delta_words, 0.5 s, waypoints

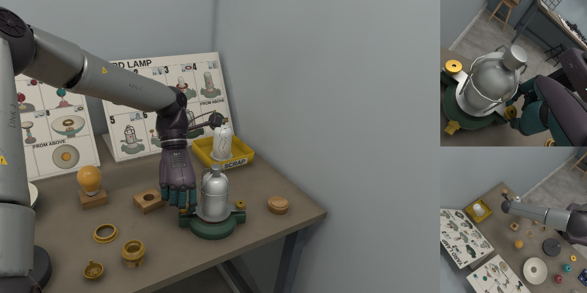R -51 499 578, 0 100 0, 26 0 -97, 4, tips 2 33 124, 24 61 125, 7 45 69, -10 41 62, -21 41 56. Camera 558, 3 50 86, 100 -6 0

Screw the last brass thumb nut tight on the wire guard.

R left 1 tipaway 0 open 5t514494501i490506500m500500499r500500500l500500500
